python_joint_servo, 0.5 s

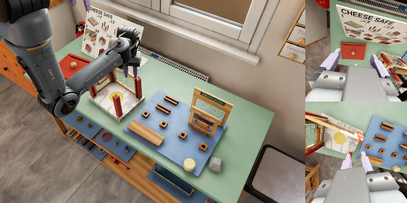R joints -7 -4 4 105 -23 -98 -8, 388 -221 240, 0 1 -100, 44 -90 -1, 32. L joints 30 -2 11 74 -29 -106 19, 587 259 341, 0 0 -100, 0 -100 0, 94. Torso joints 786. Base. Camera -177 -714 978, 52 34 -79, 55 -84 0
right.servo_j([-0.121, -0.077, 0.075, 1.833, -0.396, -1.717, -0.147])
right.gripper.move(0.032)
left.servo_j([0.528, -0.041, 0.190, 1.297, -0.499, -1.843, 0.339])
left.gripper.move(0.094)
torso.move(0.786)
base.move(0.000, 0.000, 0.000)

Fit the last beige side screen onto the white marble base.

right.servo_j([-0.013, -0.100, 0.410, 1.755, -0.559, -1.729, -0.622])
